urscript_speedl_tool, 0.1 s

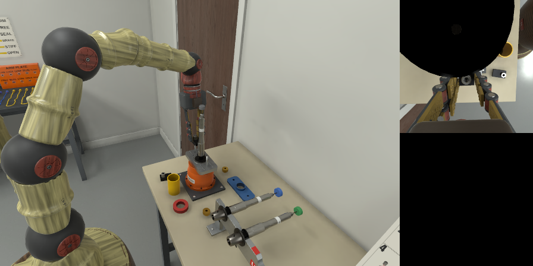R -11 478 788, 7 99 -14, -89 0 -45, 29. Camera 1506, 1 51 86, 100 -2 0

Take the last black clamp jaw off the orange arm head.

speedl(in_tool([-0.056, -0.094, -0.039, 0.11, -0.01, -0.61]), a=5)
rq_move(223)
